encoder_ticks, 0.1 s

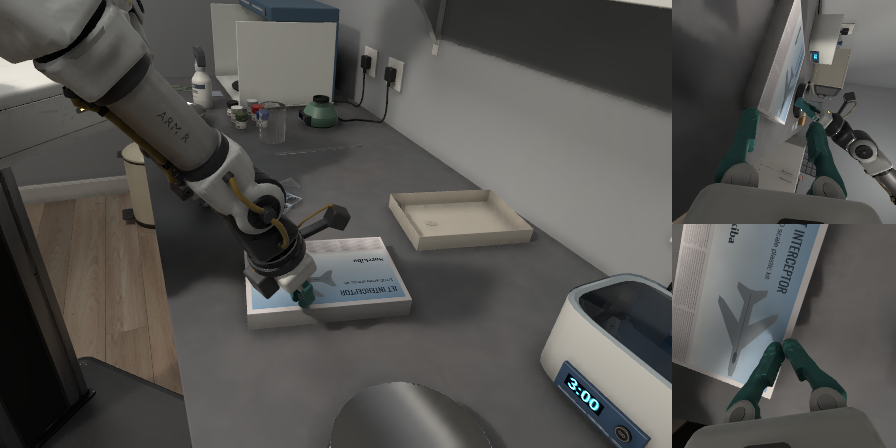R joints 3 69 34 93 -57 13 -3, 475 73 817, 17 38 -91, 90 -43 0, 0. L joints 127 98 17 142 -78 -25 6, 291 187 845, 90 -23 -37, 29 -30 91, 53. Torso joints 711. Camera 660 -346 1215, -28 80 -53, 93 37 7
2082,2837,2438,3107,1402,2195,2011,0,3492,3165,2247,3669,1159,1762,2120,53,711

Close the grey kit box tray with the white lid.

2112,2880,2473,3078,1390,2221,1944,0,3456,3208,2194,3678,1226,1648,2030,53,711
